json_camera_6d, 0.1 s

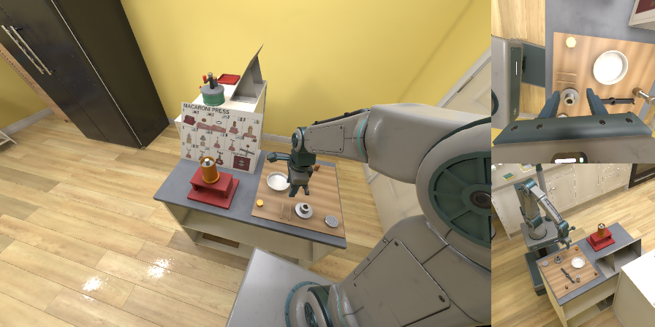R 167 87 603, 0 67 74, 6 -74 67, 51. Camera 1465, 0 -67 -74
{"arm": {"position": [0.167, 0.087, 0.603], "rotation": [-0.998, -0.045, 0.035, 0.057, -0.737, 0.673], "gripper": 0.051}}

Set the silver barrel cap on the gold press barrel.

{"arm": {"position": [0.219, 0.119, 0.614], "rotation": [-0.991, 0.100, -0.089, -0.134, -0.731, 0.669], "gripper": 0.051}}
